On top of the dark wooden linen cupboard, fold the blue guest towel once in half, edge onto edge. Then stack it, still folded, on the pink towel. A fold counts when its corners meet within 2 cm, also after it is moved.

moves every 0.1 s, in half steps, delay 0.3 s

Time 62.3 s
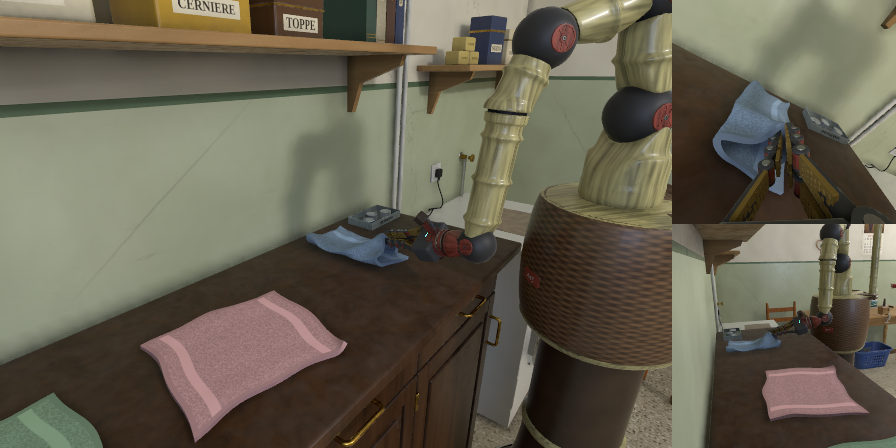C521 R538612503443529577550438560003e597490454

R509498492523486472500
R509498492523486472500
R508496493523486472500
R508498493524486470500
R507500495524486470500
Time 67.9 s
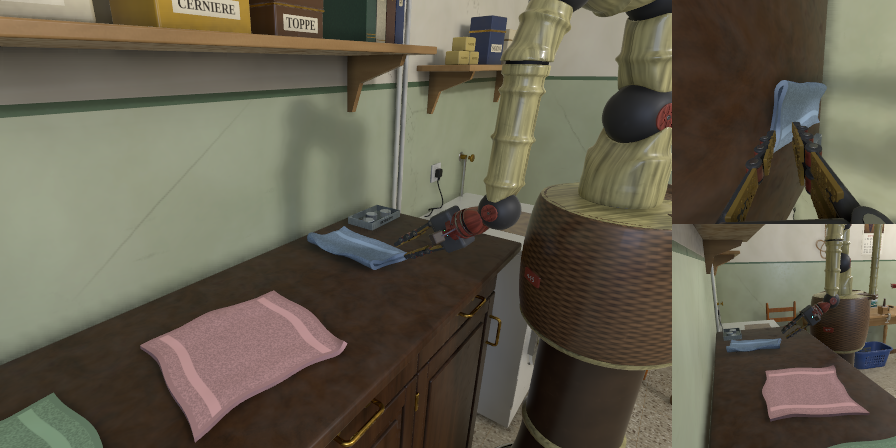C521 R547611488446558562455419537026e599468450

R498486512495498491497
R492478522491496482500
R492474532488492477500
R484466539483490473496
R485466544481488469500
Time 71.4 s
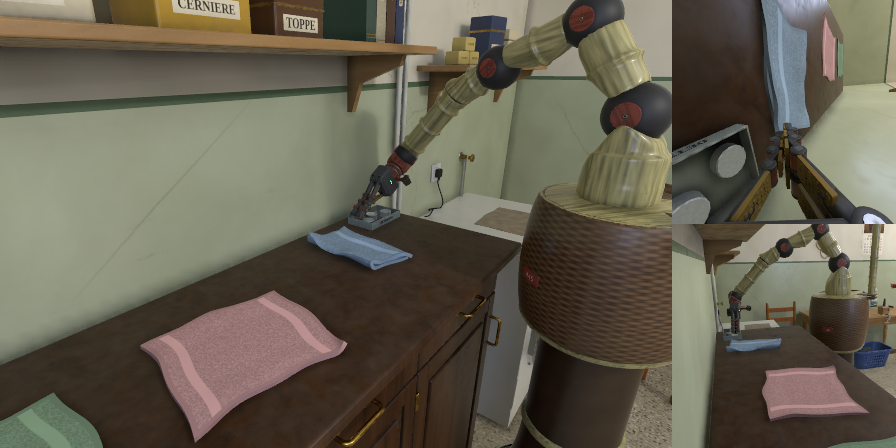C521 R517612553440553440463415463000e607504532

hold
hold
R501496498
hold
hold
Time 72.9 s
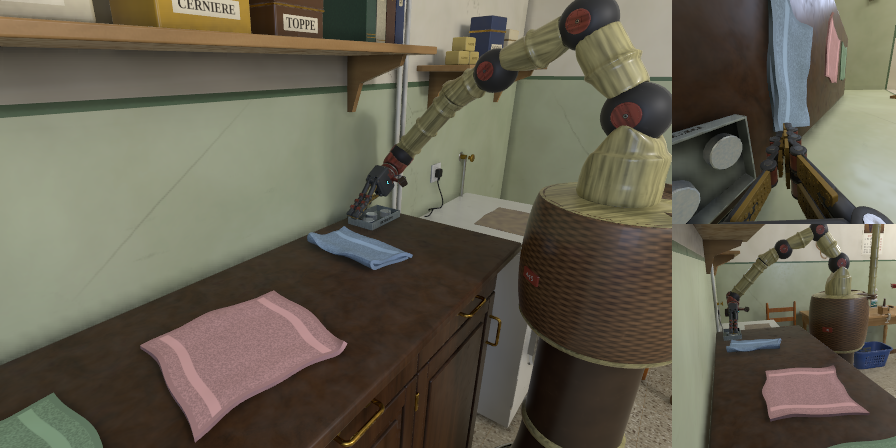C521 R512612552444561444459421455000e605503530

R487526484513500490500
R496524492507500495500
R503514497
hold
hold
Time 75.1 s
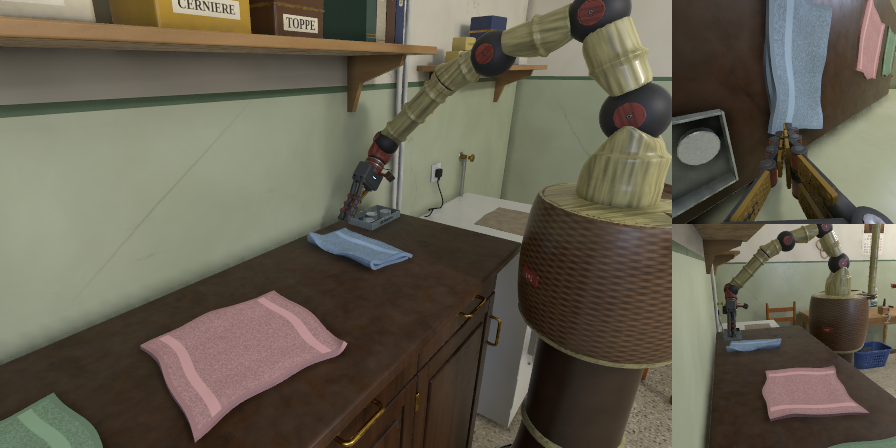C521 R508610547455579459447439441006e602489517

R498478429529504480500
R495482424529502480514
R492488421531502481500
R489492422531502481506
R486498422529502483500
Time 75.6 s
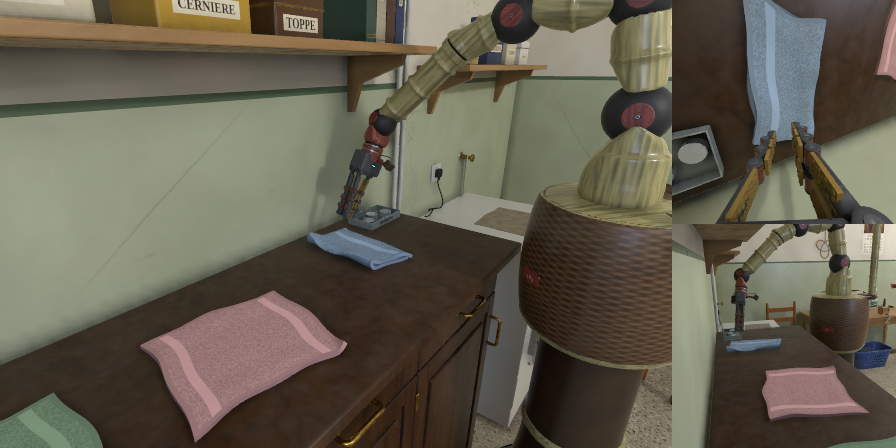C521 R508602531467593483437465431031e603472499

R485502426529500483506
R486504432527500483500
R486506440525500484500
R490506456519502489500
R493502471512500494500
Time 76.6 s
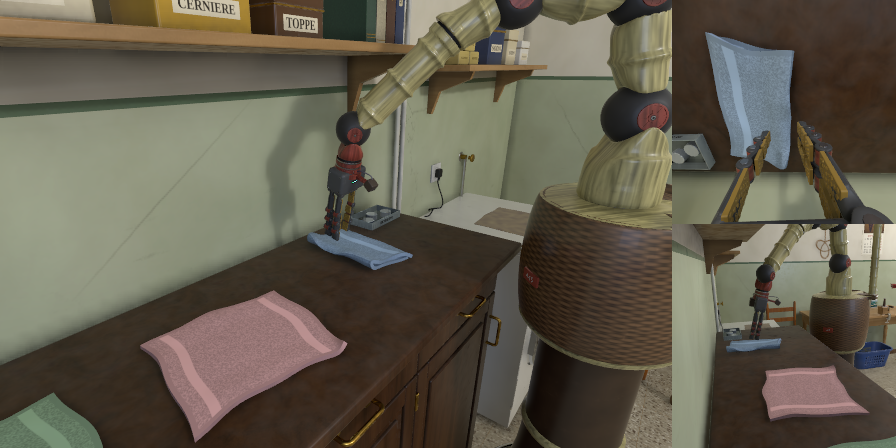C521 R502604504489597521433509426044e592470477

hold
hold
R503498503
hold
hold
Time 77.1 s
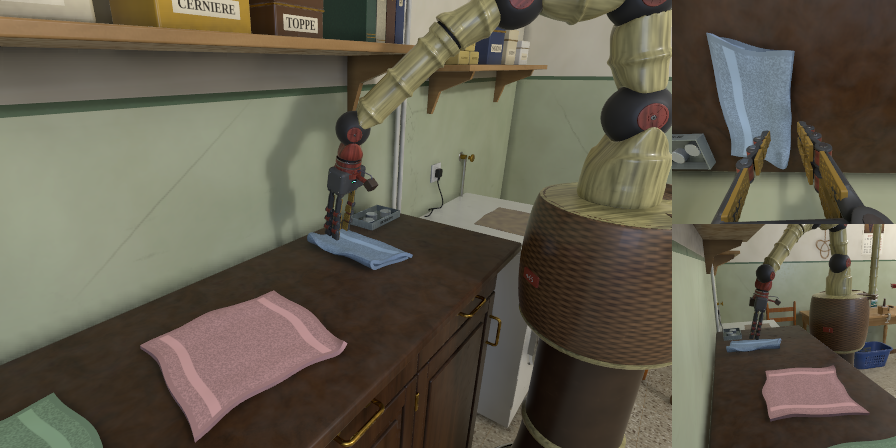C521 R502604504489597521433509426044e592470477

hold
R501500498
R501520498500502500500
R500542500500504500500
R500554500
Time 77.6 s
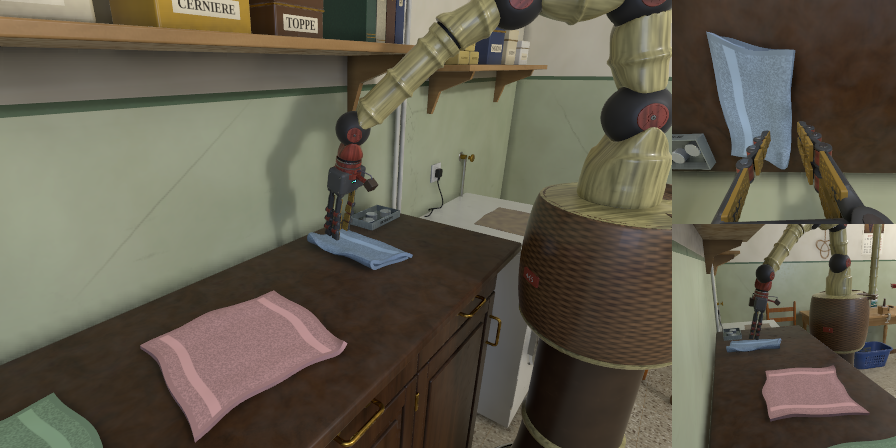C521 R502604504489597521433508426044e591471477

R500550500
R502540501
R504530501
R503518503
R503512500
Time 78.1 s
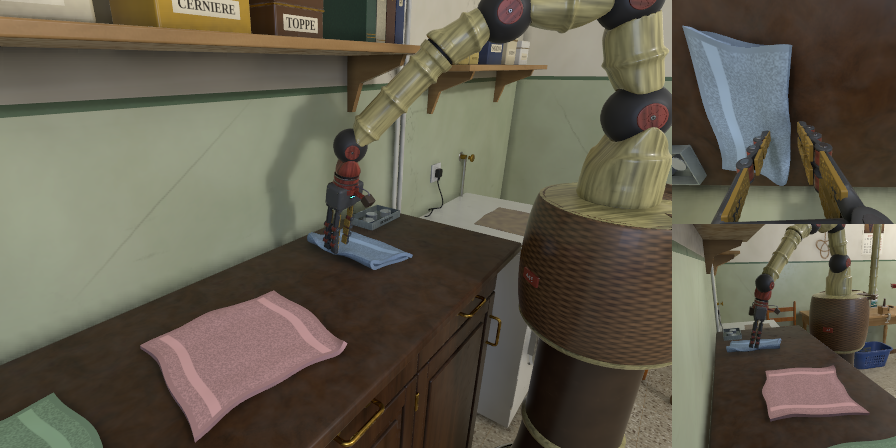C521 R502616504490597521432509427044e587478478

R500506500
R500504500
R502504501
R502504501500500500497
R503504503
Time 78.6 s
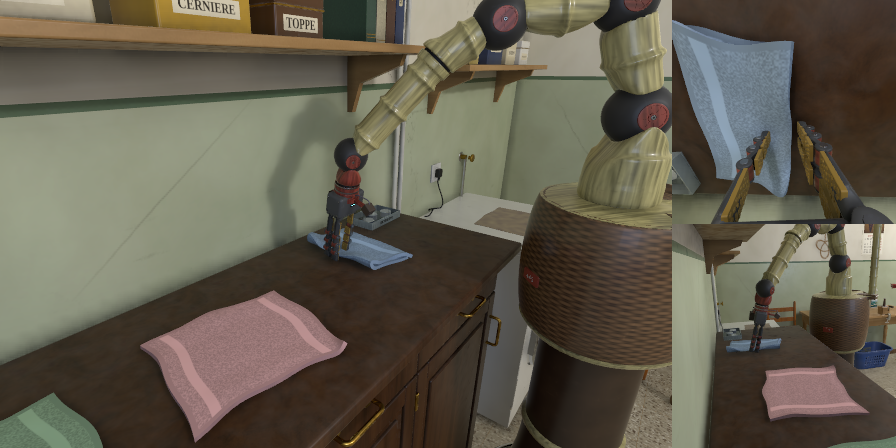C521 R502619505490597521432509427044e585480478

R505502504501500498500
R506502505
R506502505504500498492
R508502506
R509502505504500498491
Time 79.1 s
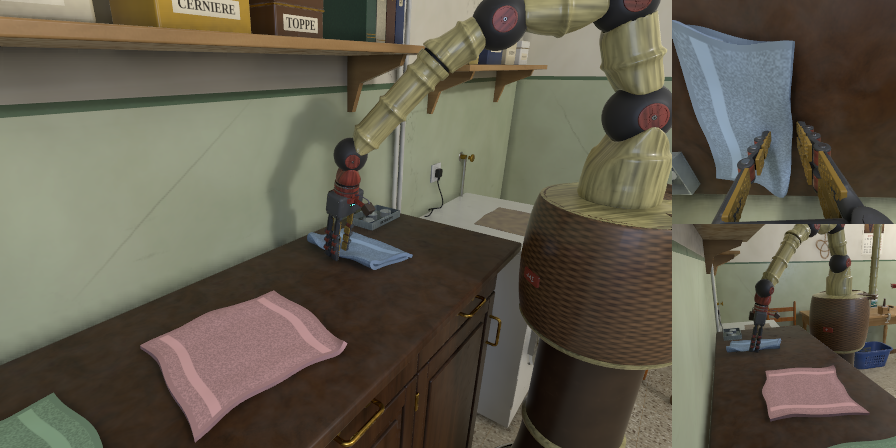C521 R502619505490597521432509427041e585480479

R509502505
R509502505503500497494
R509502505503500497500
R509502505503500497494
R509504505503500497500
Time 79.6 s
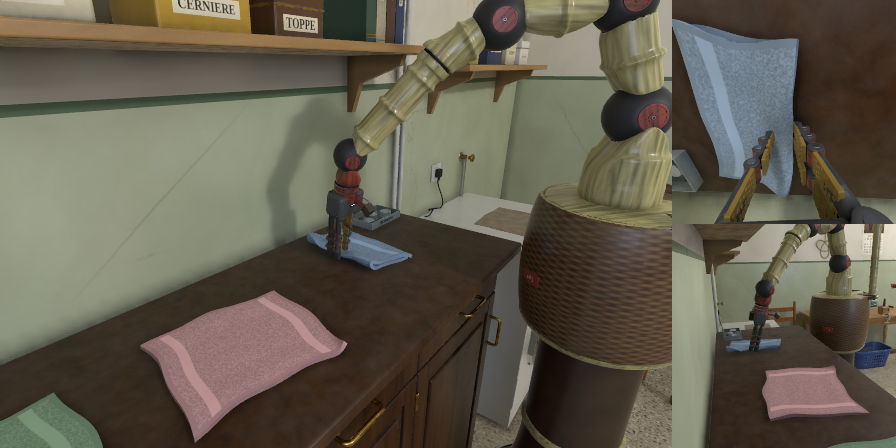C521 R502619506492597523432511427027e585480478

R509502505504500495494
R509504505505500497500
R509504505507500495492
R509504505505500494500
R509504505505500494491
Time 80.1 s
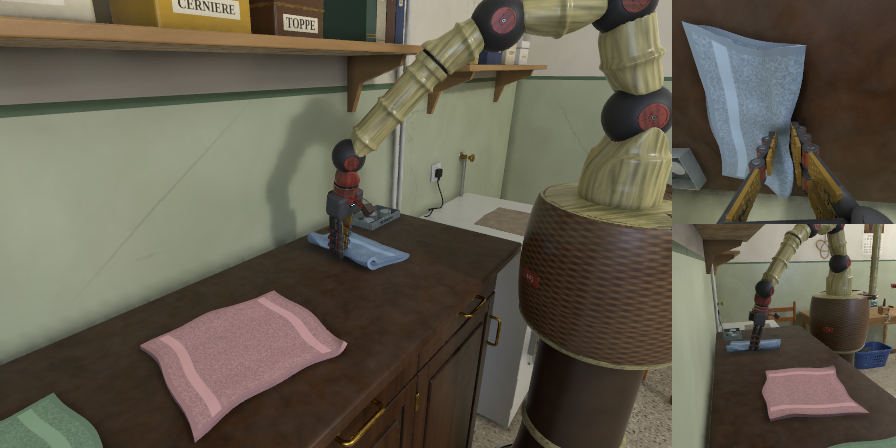C521 R503620507494597525432515428020e584481478

R507504503507500495495
R506504502507500495496
R506504499505500494500
R507504501505500494495
R506504502504500495495
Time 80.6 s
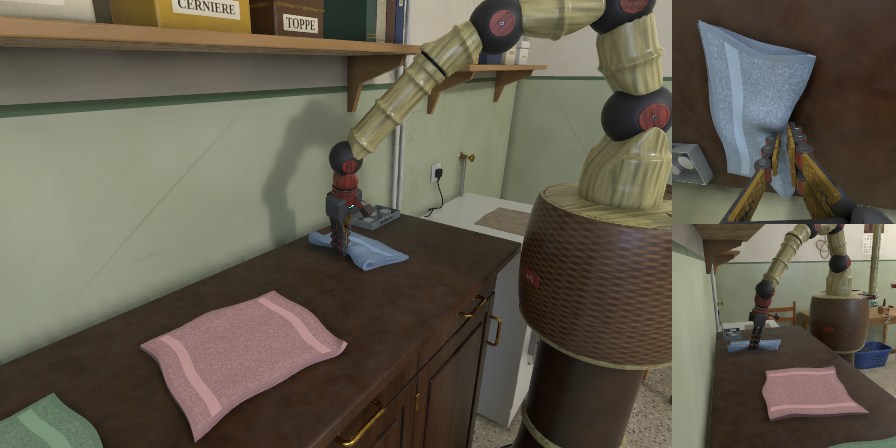C521 R504620508498595530433521429010e583483477

hold
hold
R506504499
hold
R506504499500500500490
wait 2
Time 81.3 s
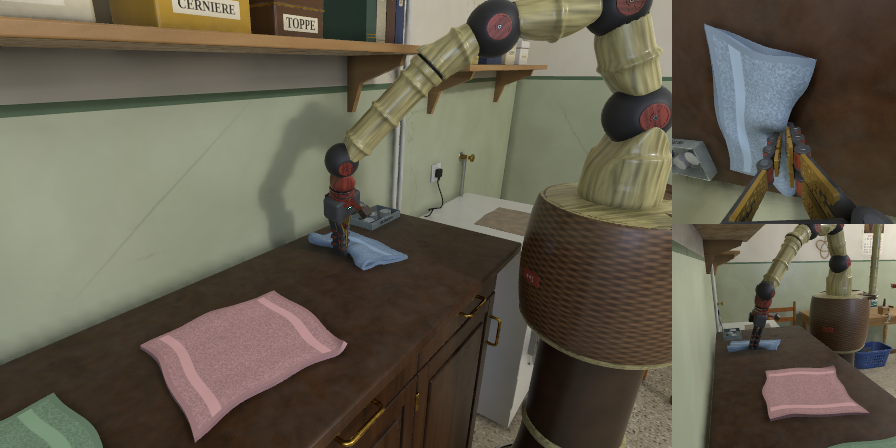C521 R504620508501594533434525430006e582484476

R500494490
R495482481
R485464465499500502500
R478446451
R472440436
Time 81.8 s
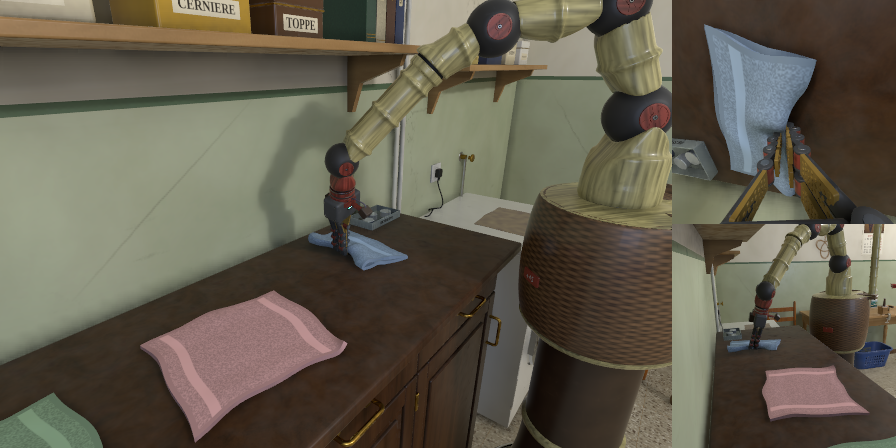C521 R504619507501594533434525430005e582483475

R468444425498502499500
R463452419498504499500
R461460415500506500500
R462466413499504502500
R465468413497504503500
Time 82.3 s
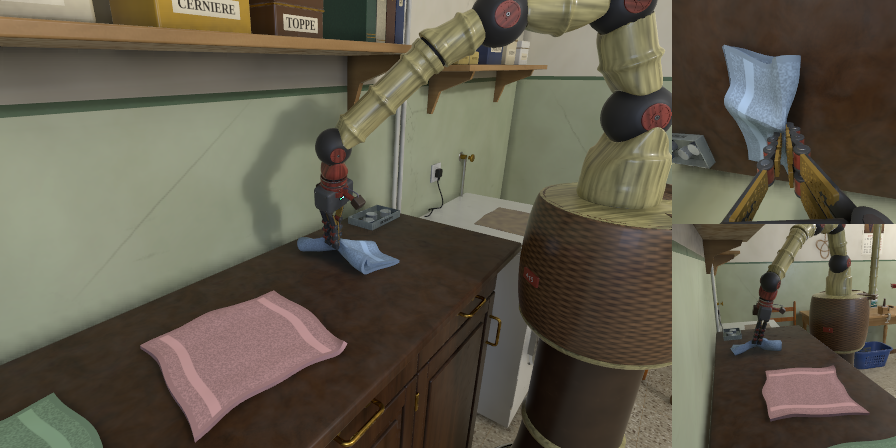C521 R497607492501595532433524430005e581479468

R468470412493504505500
R471472412493504505500
R471476415492502507500
R475480423492502507500
R481484441494502508500
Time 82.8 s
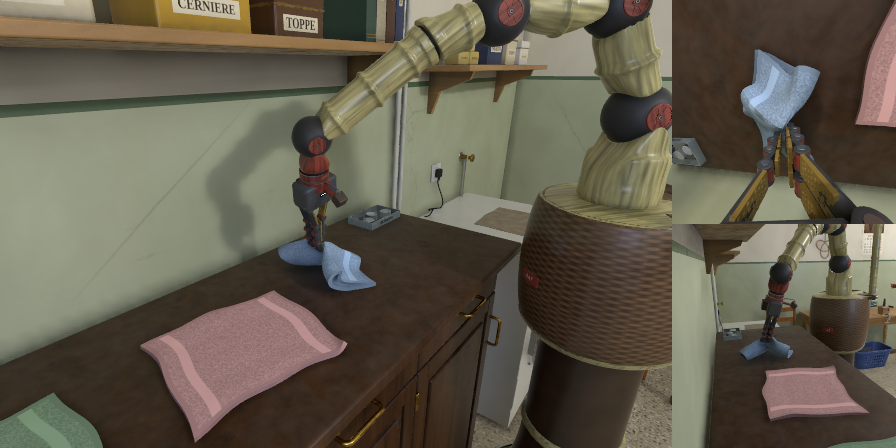C521 R487600470500595530430522432005e577479458

R490490461495502506500
R497494485
hold
hold
hold
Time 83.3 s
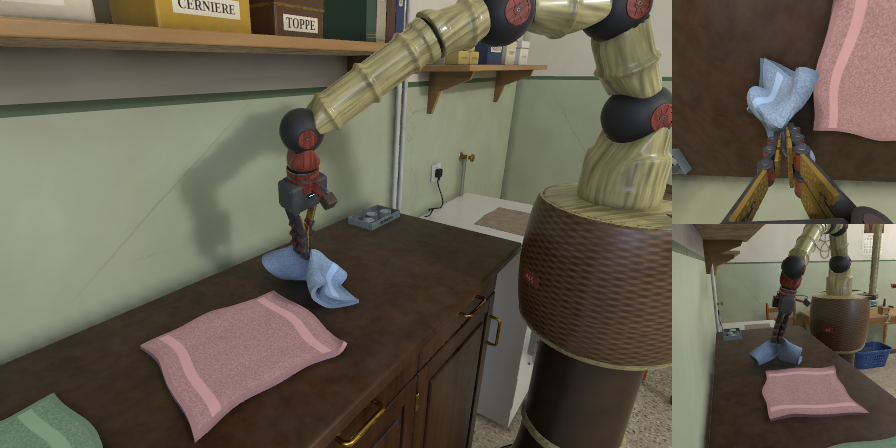C521 R482596454496596526428515433005e577479452

hold
hold
hold
hold
hold
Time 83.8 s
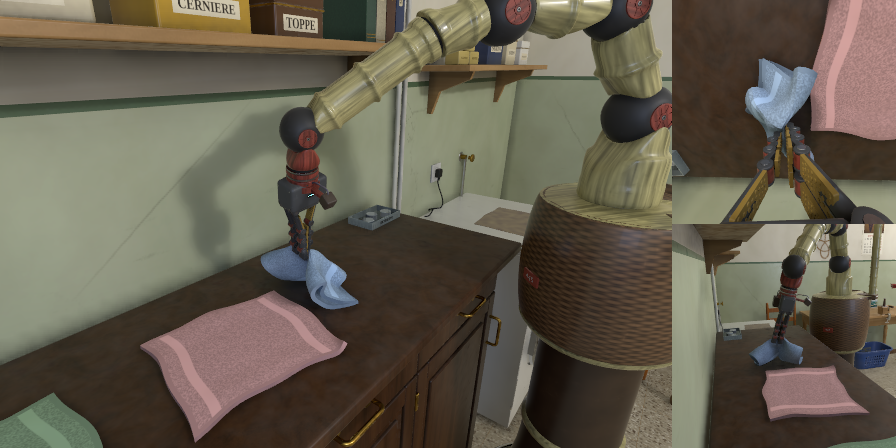C521 R482596454496596526428515432005e577479452

R498496490
R492496475500498500500
R480498455
R474500443501496498500
R472508436
R472514436
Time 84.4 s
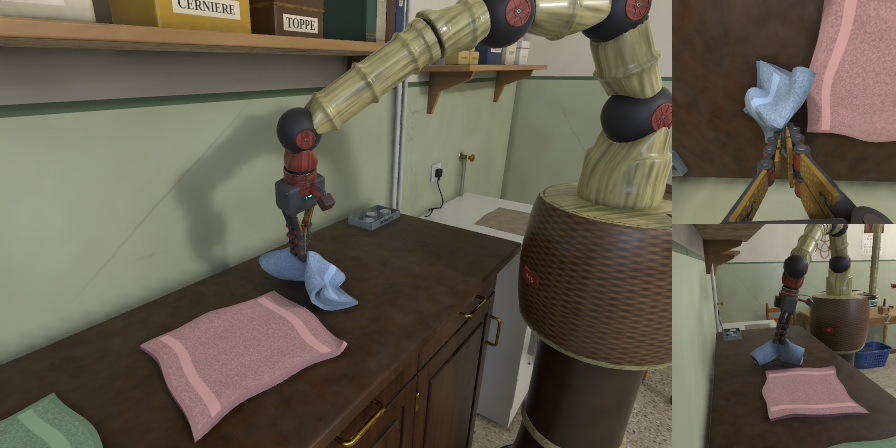C521 R479596449496596526428515432005e575481450

R472522439
R474526443
R473528445
R471528446497498503500
R475522457
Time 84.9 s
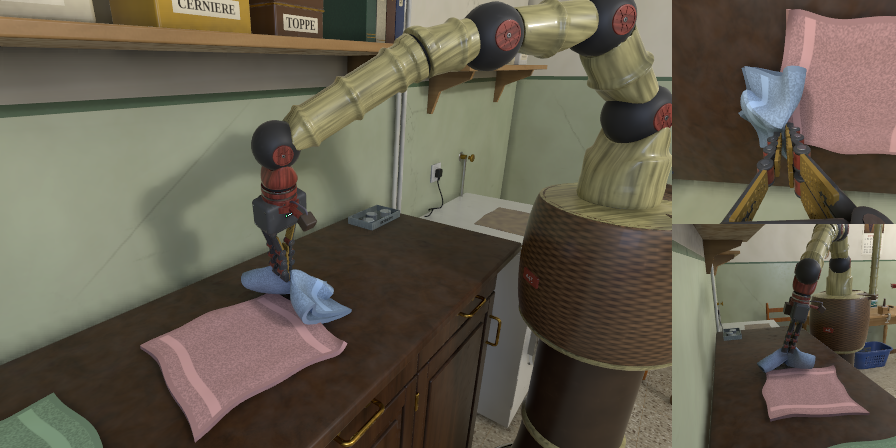C521 R472601433497596527429517431005e568492441

R484514469496500505500
R493504487
R500498497
Re490534497
hold
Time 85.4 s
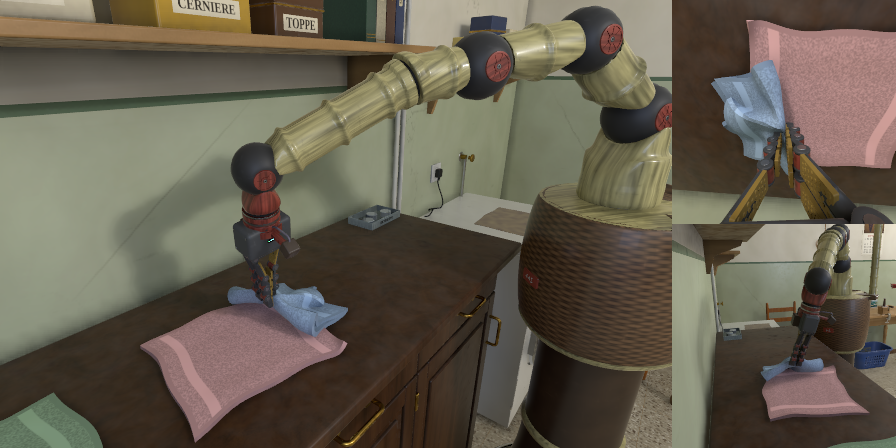C521 R466607422495596526429515431005e564501436

hold
hold
hold
hold
R510498510
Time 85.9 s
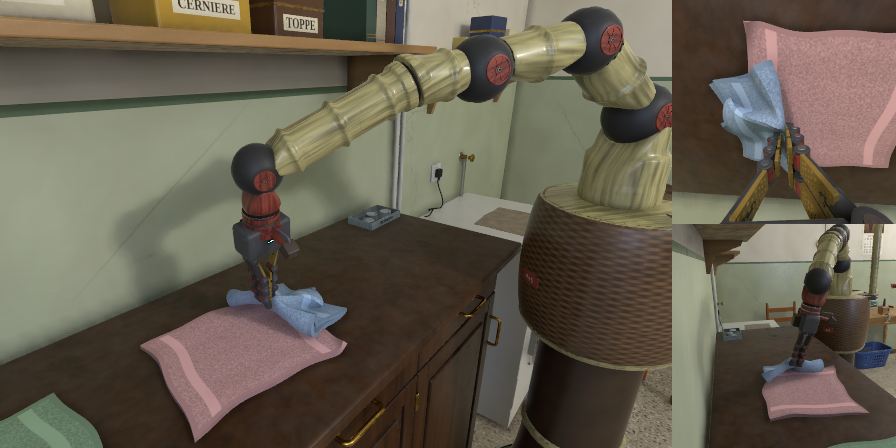C521 R466607422495597526429515431005e564502436

R516502518
R523506529
R528508533500500500500
R525508530
R521506522
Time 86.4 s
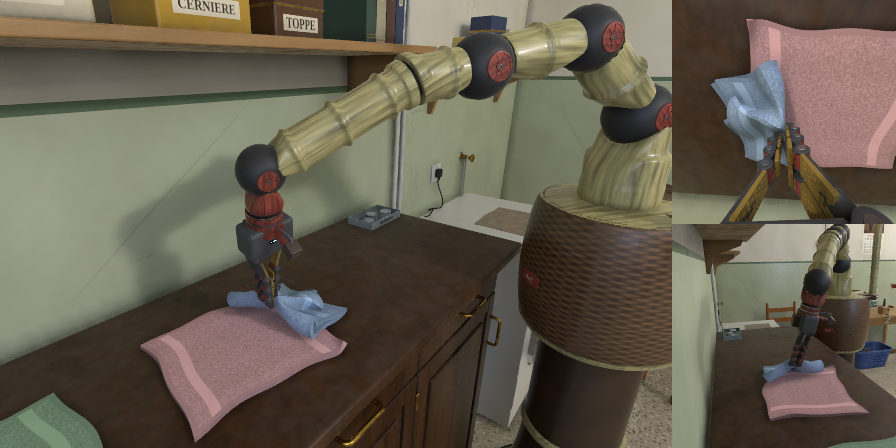C521 R468609426495597525429514431005e565500437

R511502512
R505498507
hold
hold
hold
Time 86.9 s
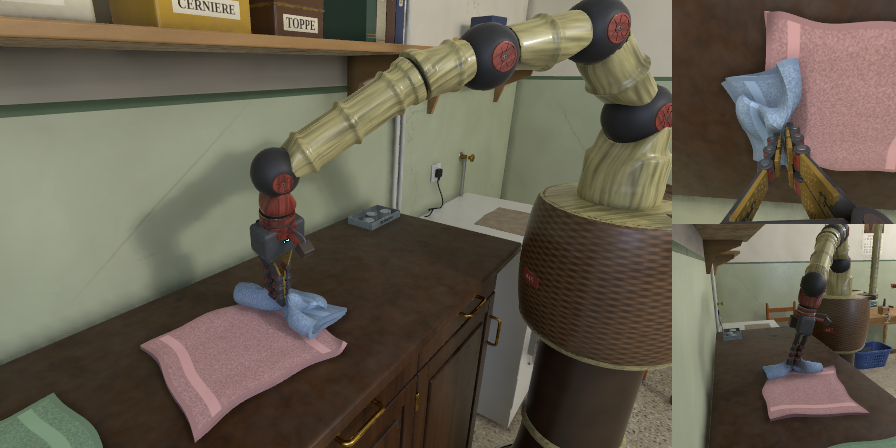C521 R471610429495597526430515431005e567498439

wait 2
R497500495
R490502487
R482506478
R477506474
R480506476
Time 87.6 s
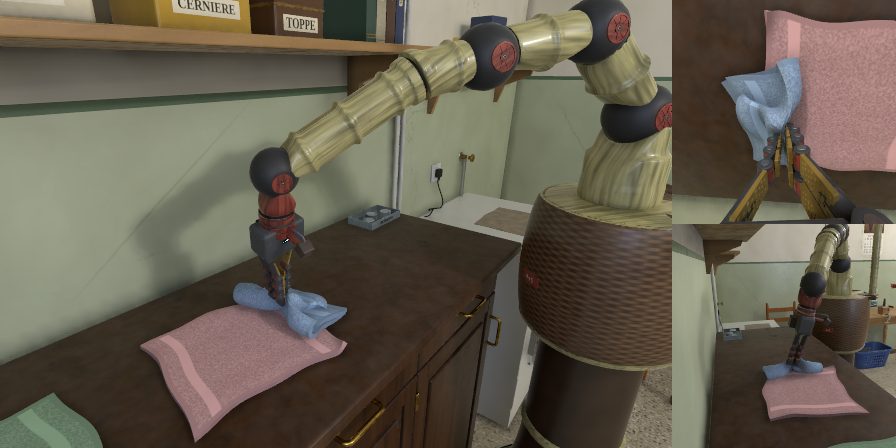C521 R471610428495597526429515431005e566499439

R485502483499500502539
R495498493
hold
hold
R503496503
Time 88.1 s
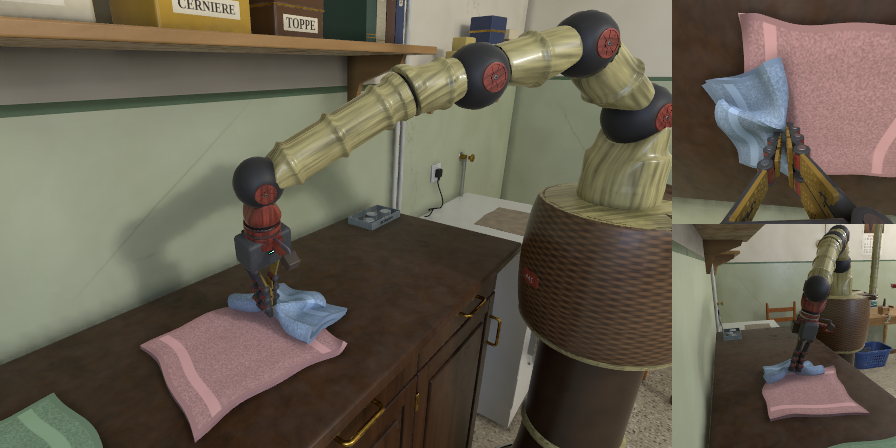C521 R465613423496596526429515431005e563506436

hold
hold
hold
hold
hold
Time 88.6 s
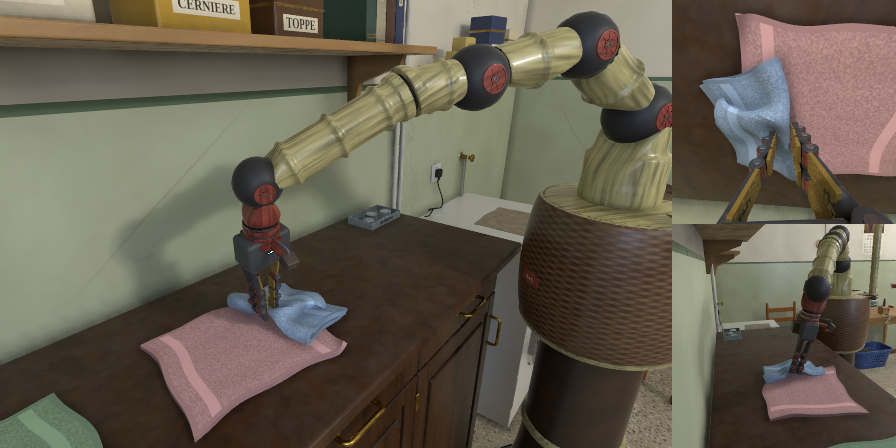C521 R465613422495597525429515431029e563506436

R505494504
R503480503502500501500
R504462501502500504500
R510436500499500507500e513470500
R519422505494500511500e527450511
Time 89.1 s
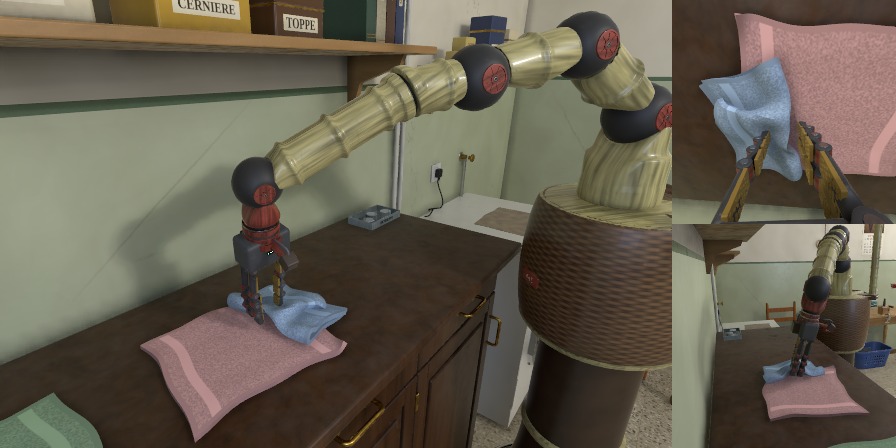C521 R465612422495597526429515431044e563505436

R525434510483506512500
R527462514471512510500
R524490514465516508500
R518496512464518510500
R521498509466520511500
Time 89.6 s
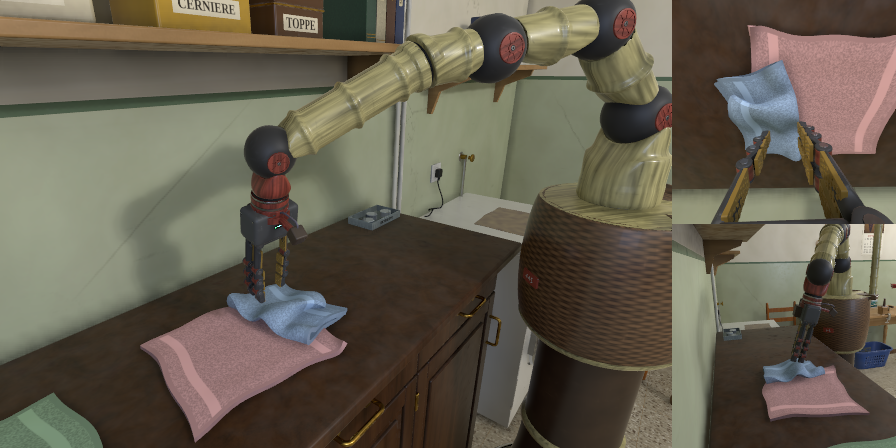C521 R470598423487598516426502433044e572489441

R525494510467520512500
R528492510469522513500
R527490511470524515497
R527492509472524516500
R527494509473526517500
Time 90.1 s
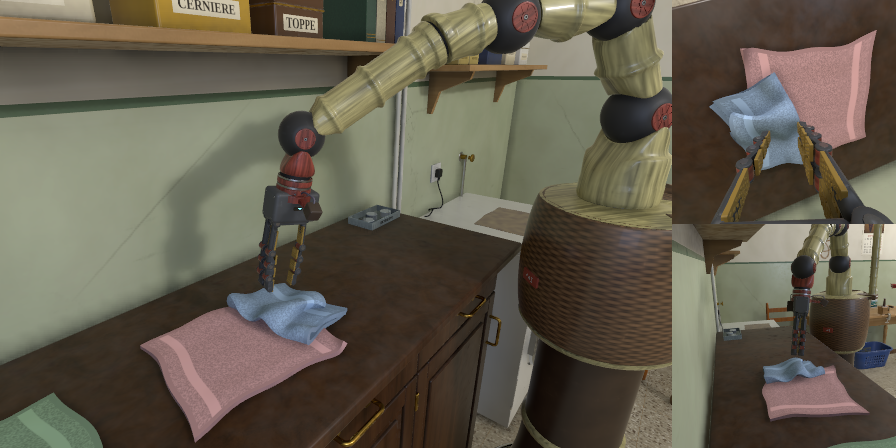C521 R474598426478597491417476450044e581480451

R528496507478528518500
R528498507481530518500
R528498507482530519500
R528500507485530519500
R531500507486532517500
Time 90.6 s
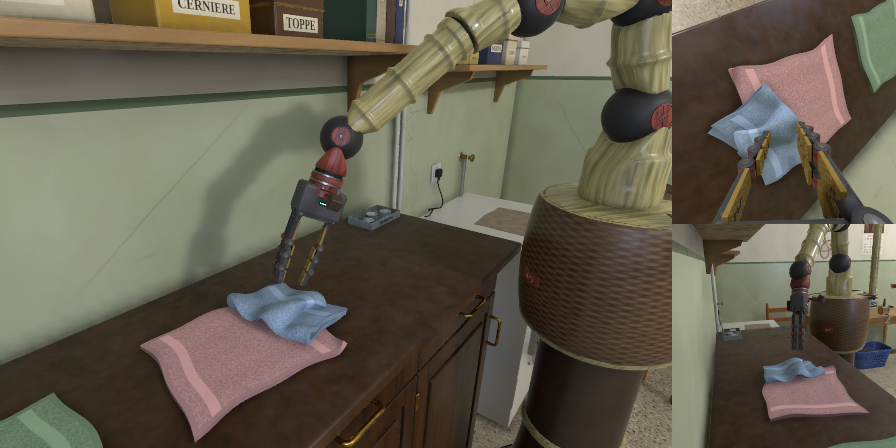C521 R481597427459589478414455478041e594474456

R529502505488534518497
R529506505492534517500
R527508504496536517500
R527508501502536514500
R527514501506538512500
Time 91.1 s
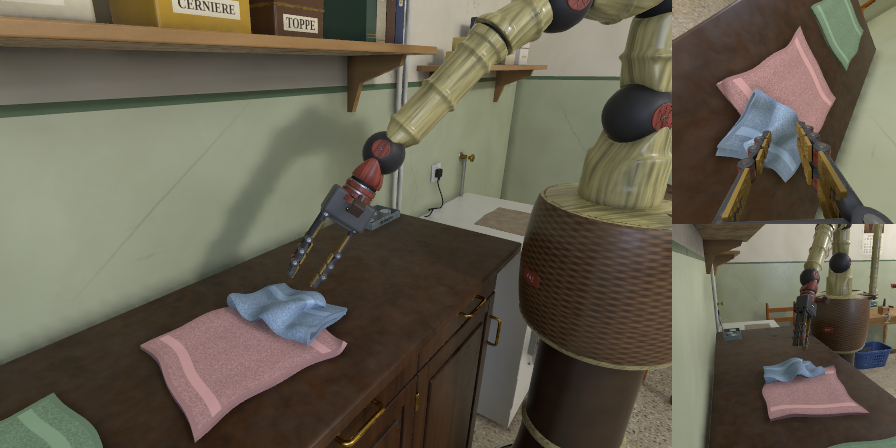C521 R488599428440578483420441508041e605473456

R526514503510538510500
R527516504514538508500
R527512504517536508500
R525514504518536507500
R520514504517532504500
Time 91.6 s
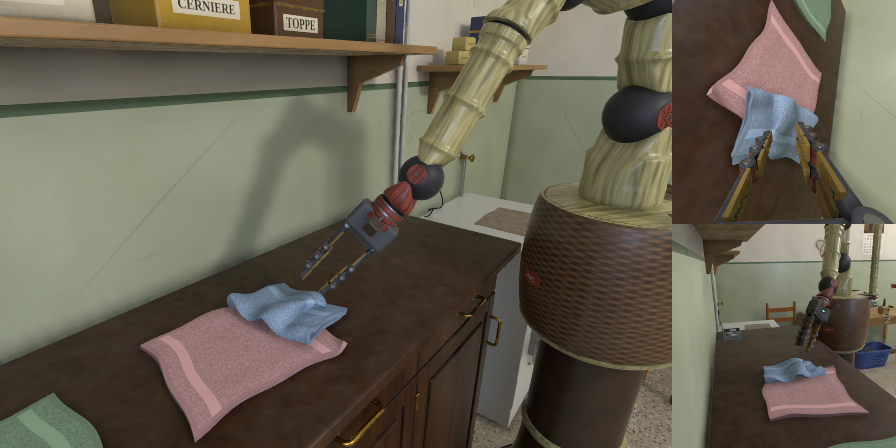C521 R494602429430571509433431528038e597465444

R517514501516530500497
R512510502513522500500
R509506502508516499500
hold
R503496503
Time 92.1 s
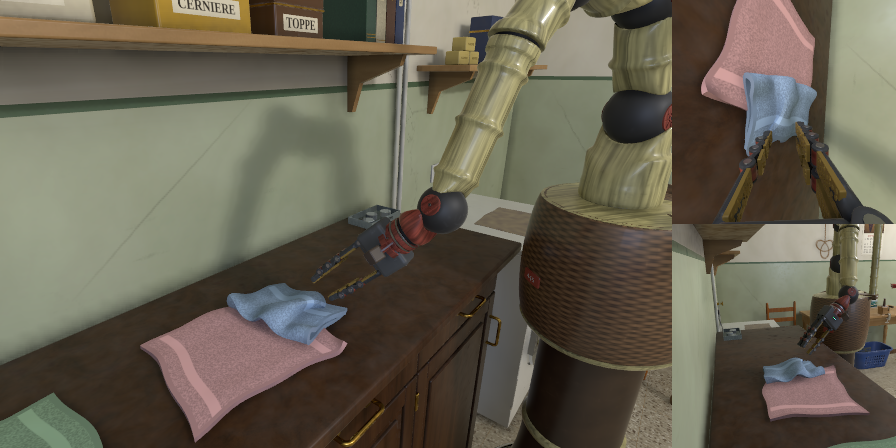C521 R498606429434566537444425534038e591469430

R503498503500500500500
hold
hold
hold
hold
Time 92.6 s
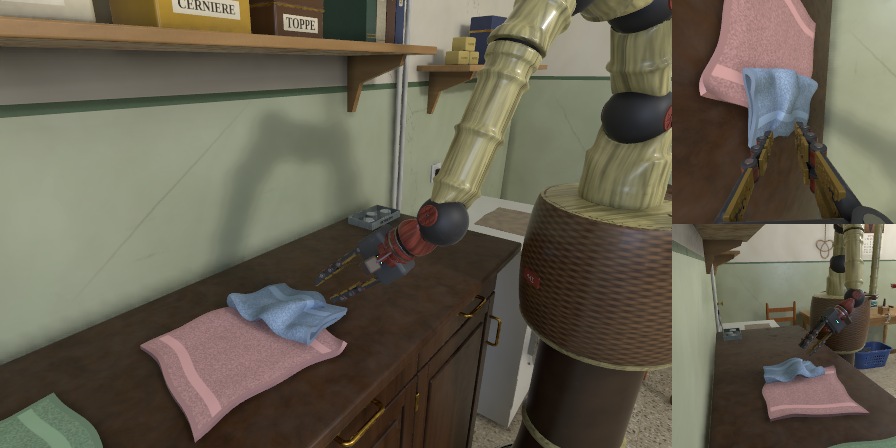C521 R499606429436565540445424535035e590470428

hold
hold
R495502506500500500505
R488508508500500500512
R477518512
R470522515502500501515
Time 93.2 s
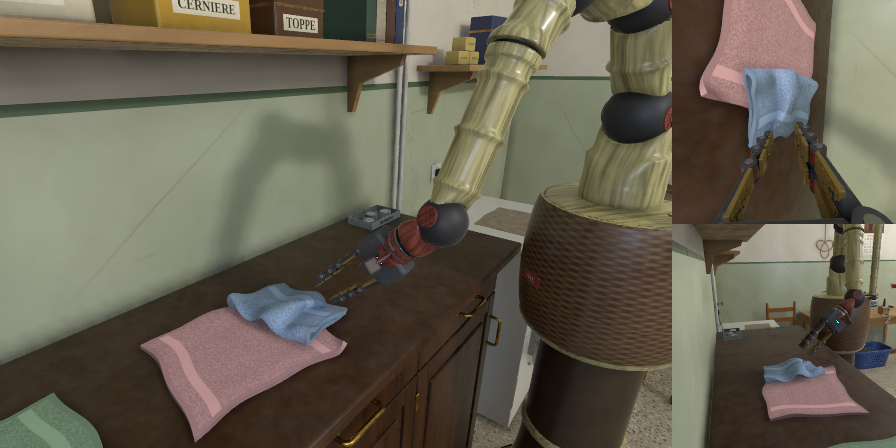C521 R499606429436565540445424535035e590471428

R475520516
R481512511499498502500
R492502507
hold
hold
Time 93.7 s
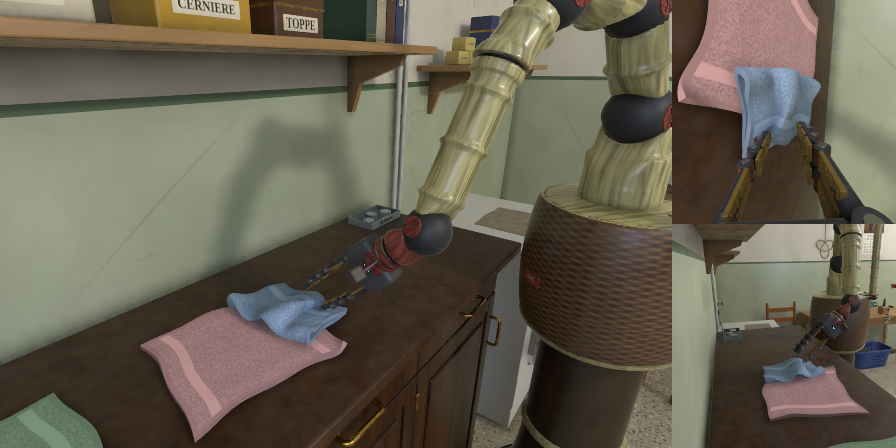C521 R492612432436565541445424534049e585476429

hold
R500498503
R500498503
hold
R502498504
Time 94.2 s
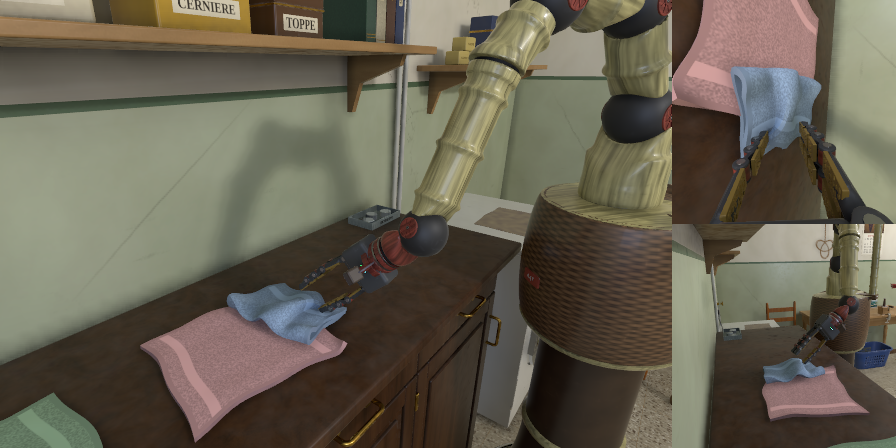C521 R492612432435565540445424534050e585477429

hold
hold
R502496501
hold
hold
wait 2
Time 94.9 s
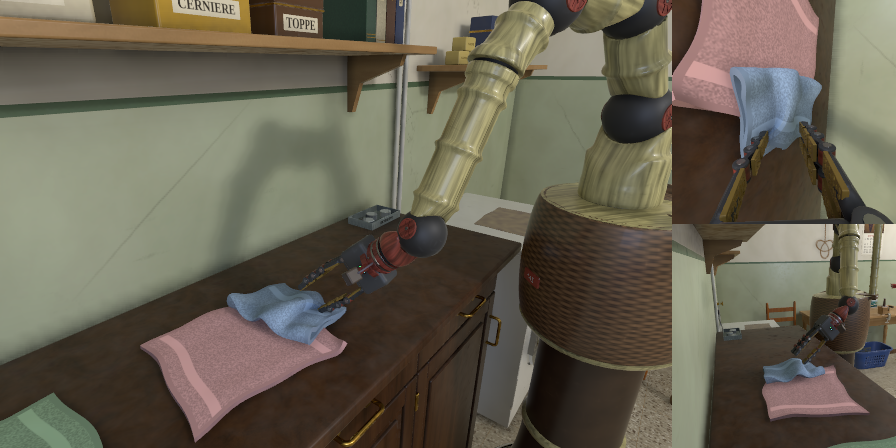C521 R491612432435565540445424534050e585477429

R502498504
R502500504
R503502503
R503502503
R502502501
hold
R502500504
R502500504
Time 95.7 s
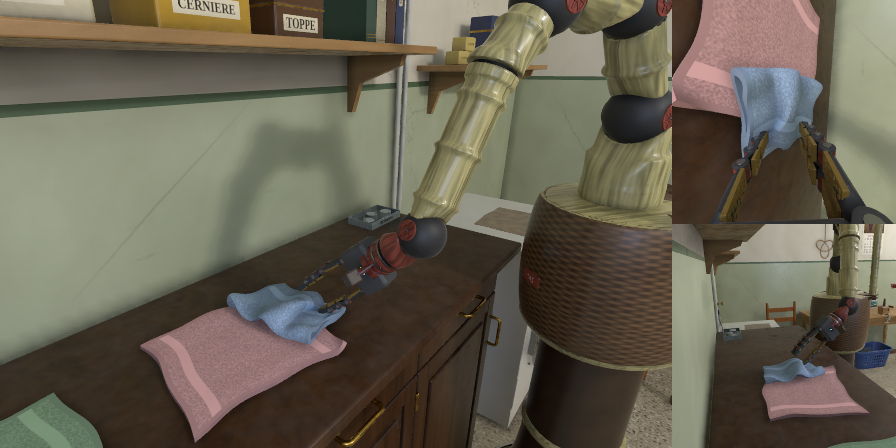C521 R491613432435565540445424535050e584478429

R509500505
R519500505
R529498508
R535498510
R541498510
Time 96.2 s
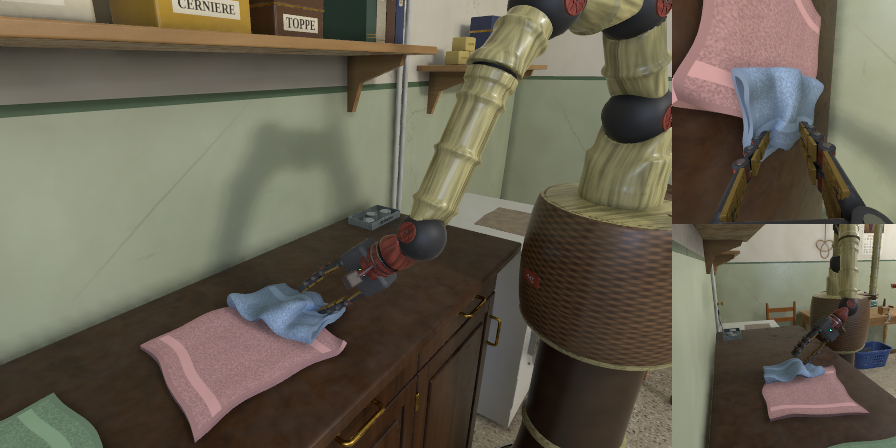C521 R492614432435565540445424535050e585478429

R542500508
R542502505
R539502503
R540504501
R540502501
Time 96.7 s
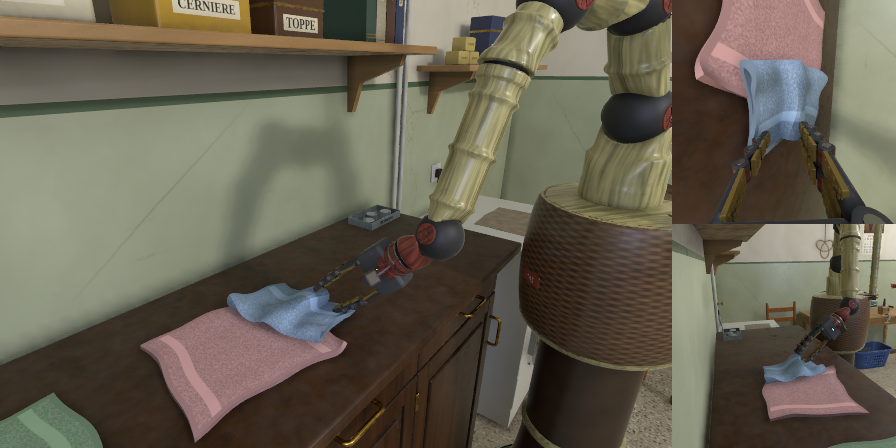C521 R502615434435565540445424535050e589476429

R540502501
R536500500
R526500500
hold
hold
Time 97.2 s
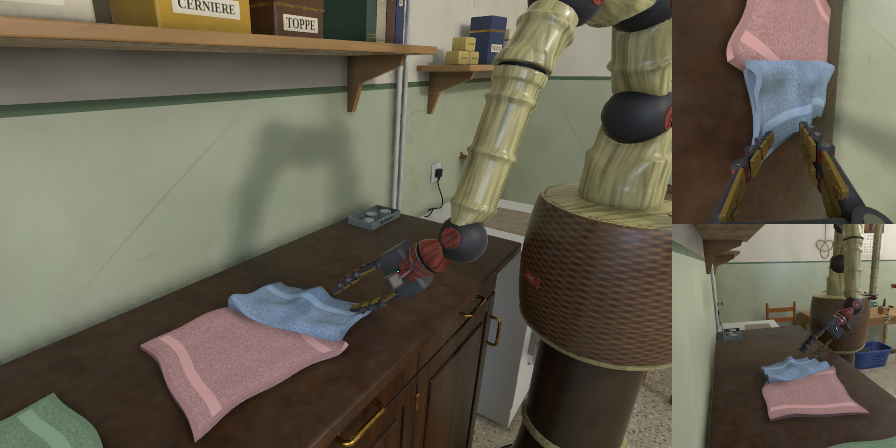C521 R511616434435565540445424534049e593474428

hold
hold
hold
R500484503
R494470501
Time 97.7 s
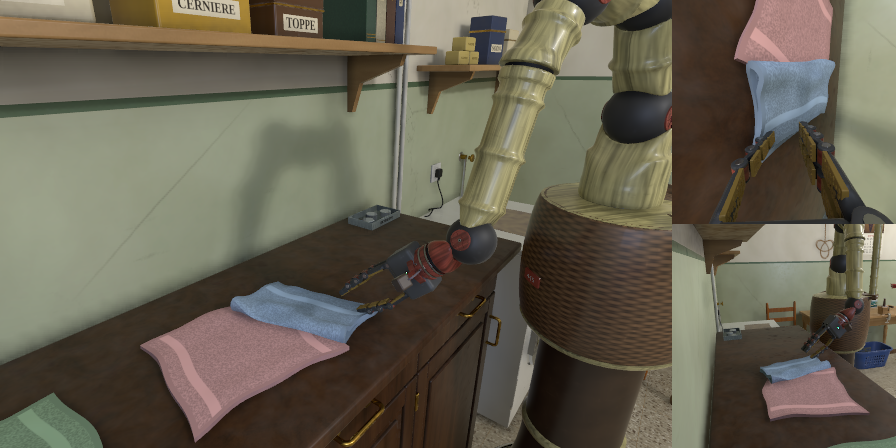C521 R512616434435565540445424534049e593475428

R474460494500496500500
R458464489501488498500
R444486486500484500500
R447512486500484500500
R465528490
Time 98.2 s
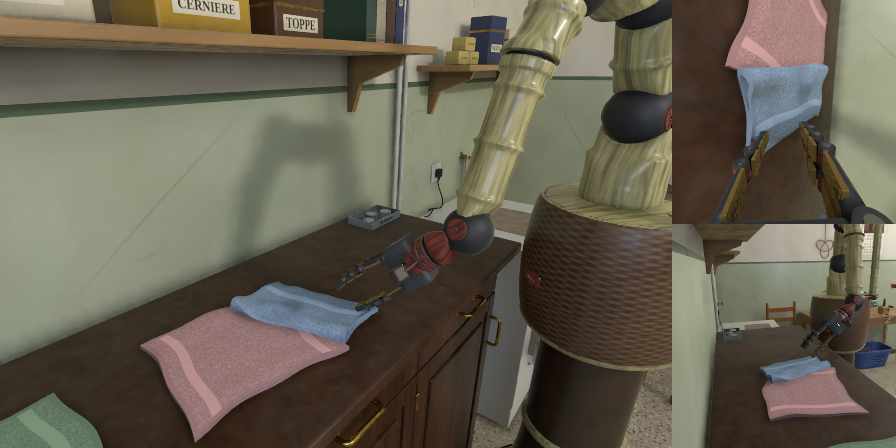C521 R506610432434565537443424531050e593471429

R484530495
R498518499
hold
hold
hold
